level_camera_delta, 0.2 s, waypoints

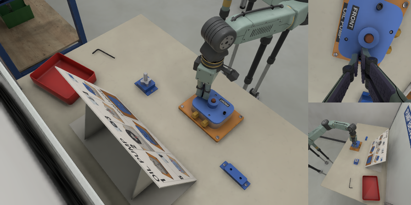R 162 689 521, 0 100 0, -51 0 -86, 4. Base. Camera 766, -1 82 57, 100 1 0

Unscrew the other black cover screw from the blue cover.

R499500500500446500496
